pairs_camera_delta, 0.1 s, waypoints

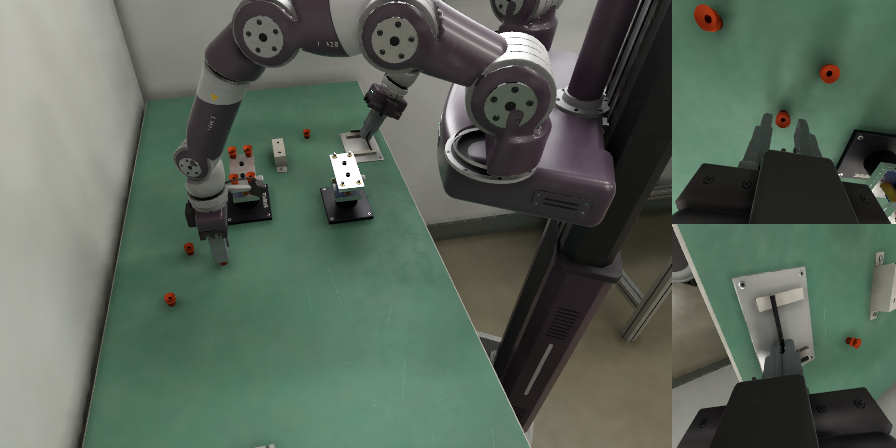R 80 -239 1291, -47 74 48, -86 -25 -45, 4. L -225 49 966, 1 73 68, -15 -67 72, 30. Base. Camera 1554, -1 -73 -68

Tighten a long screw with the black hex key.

R: position x=+1 y=+1 z=+2 grip=-4 | L: position x=+0 y=-1 z=+0 rotation rx=+0.3 ry=+0.1 rz=+0.1 | base forward=+0 left=+0 turn_left=+0.0
